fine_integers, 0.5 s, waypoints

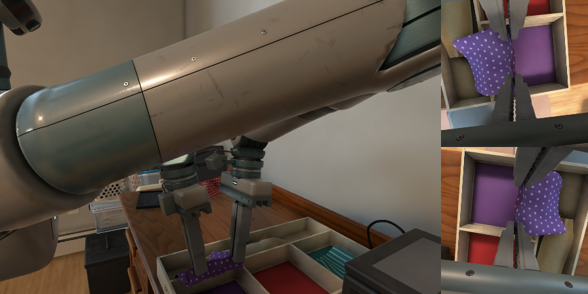R 448 -192 104, -15 -8 -99, 6 99 -9, 4. L 363 -184 103, 15 -16 -98, -6 -99 15, 5. Base. Camera 158 -584 423, 52 84 -18, 85 -52 2
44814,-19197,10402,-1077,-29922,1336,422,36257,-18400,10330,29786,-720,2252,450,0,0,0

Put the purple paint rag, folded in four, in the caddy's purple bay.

44797,-19637,10184,-1083,-29902,1452,0,36228,-18874,10055,29731,-720,2266,0,0,2,-4
